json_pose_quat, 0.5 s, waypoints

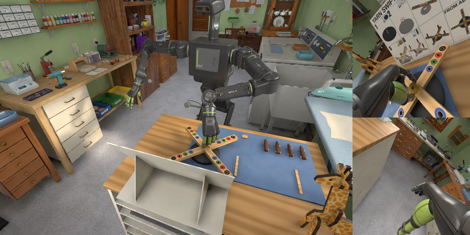R 396 -416 862, 0 0 -100, 100 0 0, 96, tips 15 -12 123, 21 106 124, 4 106 125, -13 107 122, -28 104 102. L 585 227 917, 0 0 -100, -85 -53 0, 9, tips 3 -30 125, 27 -64 125, 7 -44 69, -10 -42 62, -21 -40 55. Base. Camera 1193 465 1503, -69 -46 -56, -54 84 -3
{"right": {"position": [0.396, -0.416, 0.862], "rotation": [0.001, -0.707, -0.707, 0.000], "gripper": 0.096, "thumb": [0.015, -0.012, 0.123], "index": [0.021, 0.106, 0.124], "middle": [0.004, 0.106, 0.125], "ring": [-0.013, 0.107, 0.122], "little": [-0.028, 0.104, 0.102]}, "left": {"position": [0.585, 0.227, 0.917], "rotation": [0.001, 0.874, -0.486, 0.000], "gripper": 0.009, "thumb": [0.003, -0.030, 0.125], "index": [0.027, -0.064, 0.125], "middle": [0.007, -0.044, 0.069], "ring": [-0.010, -0.042, 0.062], "little": [-0.021, -0.040, 0.055]}, "base": [0.000, 0.000, 0.000]}

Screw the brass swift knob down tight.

{"right": {"position": [0.396, -0.415, 0.862]}, "left": {"position": [0.585, 0.228, 0.917], "gripper": 0.008, "thumb": [-0.004, -0.030, 0.125], "index": [0.033, -0.065, 0.125], "middle": [0.007, -0.045, 0.068]}}
